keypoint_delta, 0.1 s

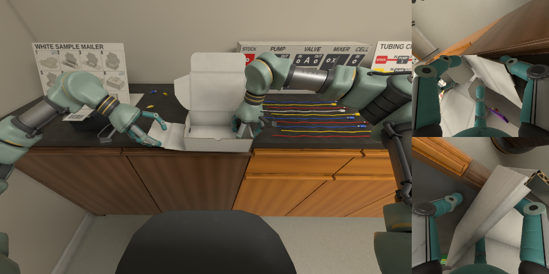R 142 363 396, -5 100 0, -100 -5 -1, 69, tips 0 -43 147, 37 23 147, -35 20 147. L -174 332 351, 65 76 -1, -76 65 2, 73, tips 0 45 146, 38 -22 147, -38 -22 146. Base. Head 0 43. Camera 380, 0 68 73, 100 0 0

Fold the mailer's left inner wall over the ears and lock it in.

R501514499496500499505501501t500499501i496500501m502498500 L491477513540483498521453499t500499500i500500500m500500500 B500500500
